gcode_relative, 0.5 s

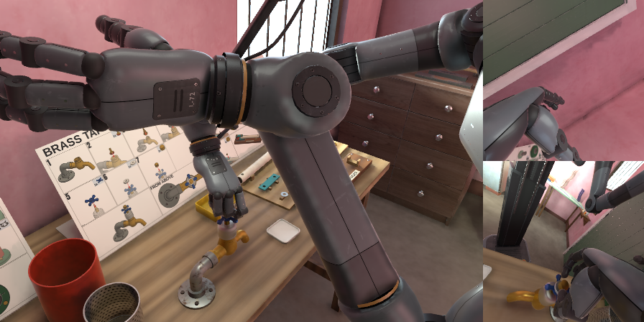R 549 -76 170, 1 1 -100, -64 77 0, 11, tips 18 27 108, 26 65 109, 6 44 75, -13 40 67. L 622 245 625, 93 -33 17, -33 -94 -2, 96, tips 17 13 122, 29 -106 123, 6 -107 125, -18 -107 121. Base. Camera 408 544 721, 14 -82 -55, -98 -17 0

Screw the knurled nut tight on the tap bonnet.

T1 G91 G1 X-1.6 Y-0.1 Z-0.2 A-0.3 B0.0 C34.1 S8.7
T1 M100 (thumb) 0.0 -3.4 0.4
T1 M100 (index) -0.5 -5.6 0.1
